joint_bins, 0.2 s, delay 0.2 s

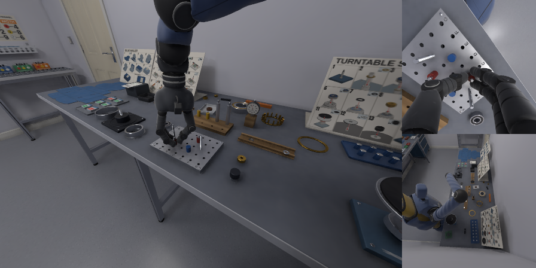R joints 142 20 -108 123 -56 40 101, 517 59 42, -1 8 -100, -15 99 8, 2, tips 0 -13 176, 15 11 177, -15 13 178. Torso joints 279. Base. Head -3 34. Camera 142 -7 314, 83 -4 -56, -5 -100 0

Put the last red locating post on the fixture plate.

128 128 128 128 128 128 128 0 128 128 128 128 128 128 128 128 128 128 128 128 128 128 128
